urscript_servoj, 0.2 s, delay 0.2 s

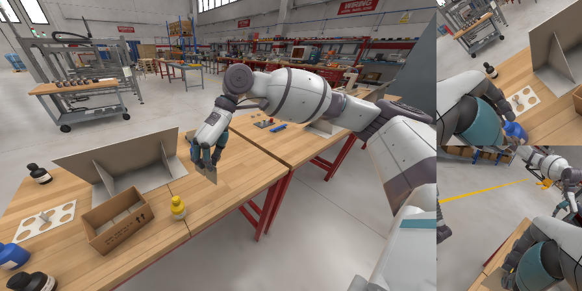R joints 108 72 -68 124 125 -76 -51, 505 -224 1106, 1 5 -100, -20 98 5, 0, tips 21 49 153, 30 66 154, 6 68 154. L joints 90 78 -55 127 66 -71 47, 632 340 1055, 1 -6 -100, -100 6 -1, 26, tips 22 -35 153, 30 -81 155, 6 -81 155. Torso joints 439. Base. Head -34 34. Camera 209 -50 1411, 68 -46 -57, -56 -83 0
servoj([1.8888, 1.2634, -1.1946, 2.1573, 2.1762, -1.3212, -0.8981]) # right
rq_move(255) # right
set_thumb([0.021, 0.049, 0.153]) # right
set_index([0.030, 0.066, 0.154]) # right
set_middle([0.006, 0.068, 0.154]) # right
servoj([1.5716, 1.3658, -0.9661, 2.2148, 1.1551, -1.2323, 0.8233]) # left
rq_move(200) # left
set_thumb([0.022, -0.035, 0.153]) # left
set_index([0.030, -0.081, 0.155]) # left
set_middle([0.006, -0.081, 0.155]) # left
set_torso([0.439])
set_base([0.000, 0.000, 0.0000])
set_head([-0.5988, 0.6017])

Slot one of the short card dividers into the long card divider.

servoj([1.8894, 1.2640, -1.1938, 2.1574, 2.1773, -1.3213, -0.8983]) # right
set_thumb([0.024, 0.063, 0.148]) # right
set_index([0.029, 0.056, 0.150]) # right
set_middle([0.007, 0.064, 0.153]) # right
servoj([1.5672, 1.2120, -0.9947, 2.2301, 1.0228, -1.2817, 1.1259]) # left
rq_move(205) # left
set_thumb([0.022, -0.036, 0.153]) # left
set_index([0.030, -0.080, 0.155]) # left
set_middle([0.006, -0.080, 0.155]) # left
